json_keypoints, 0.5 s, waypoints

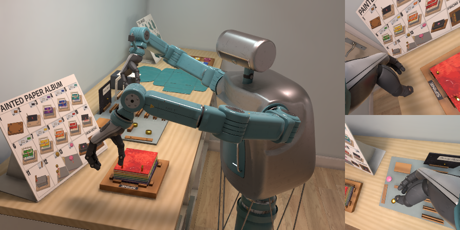R 504 -262 187, -17 78 -61, 59 -41 -69, 16, tips 15 31 124, 21 62 125, 4 62 126. L 703 260 121, -19 6 -98, -93 30 20, 50, tips 15 -14 124, 21 -79 125, 4 -79 125. Base. Camera 933 1384 717, -32 -88 -35, -95 31 9
{"right": {"points": [523.3, -355.7, 259.5, 492.8, -254.9, 199.2, 514.2, -269.7, 174.4], "thumb": [15.1, 31.4, 124.2], "index": [21.4, 62.3, 125.2], "middle": [4.1, 62.3, 125.6]}, "left": {"points": [726.4, 253.1, 238.3, 670.5, 270.9, 128.0, 735.9, 250.0, 113.7], "thumb": [15.1, -14.2, 124.1], "index": [21.0, -79.4, 125.2], "middle": [4.4, -79.3, 125.1]}, "base": [0.0, 0.0, 0.000]}

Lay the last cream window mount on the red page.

{"right": {"points": [471.6, -544.8, 290.7, 459.4, -453.3, 212.1, 487.0, -469.9, 196.6], "thumb": [15.2, 31.3, 124.2], "index": [21.4, 62.4, 125.2], "middle": [4.1, 62.4, 125.6]}, "left": {"points": [726.4, 253.1, 238.3, 670.6, 271.0, 127.9, 735.9, 250.2, 113.7], "thumb": [15.3, -14.0, 124.0], "index": [21.0, -79.4, 125.1], "middle": [4.4, -78.9, 125.1]}}
